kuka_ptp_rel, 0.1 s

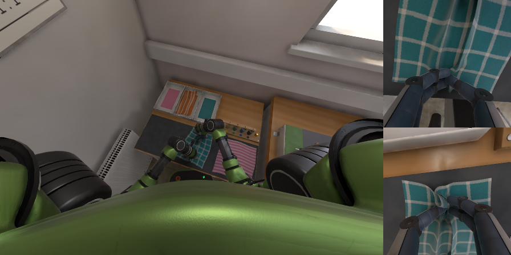R joints -14 -12 105 33 -70 122, 404 -85 19, -1 -1 -100, -39 -92 1, 0, tips 0 -8 143, 12 8 145, -12 9 145. L joints -38 -19 111 39 -82 103, 259 -1 20, 0 1 -100, -39 -92 -1, 0, tips 0 5 142, 12 -3 144, -12 -6 145. Torso joints 698. Base. Head -3 66. Camera 91 -3 877, 41 -2 -91, -5 -100 0

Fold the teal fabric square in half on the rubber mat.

R: PTP_REL {A1 0.02, A2 0.14, A3 0.50, A4 0.14, A5 -0.50, A6 0.34}
L: PTP_REL {A1 0.14, A2 -0.05, A3 0.70, A4 -0.02, A5 -0.60, A6 0.30}
